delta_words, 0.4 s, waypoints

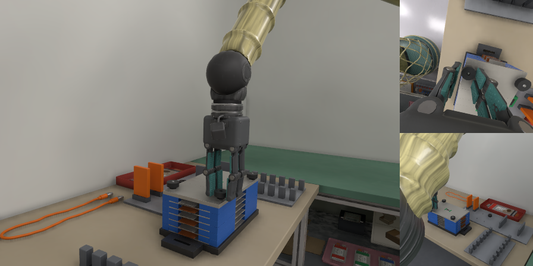R 56 179 539, 1 100 0, -83 1 56, 34. Base. Camera 1130, 0 13 99, 100 -3 0

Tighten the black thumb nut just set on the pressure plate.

R left 6 away 4 B500500500
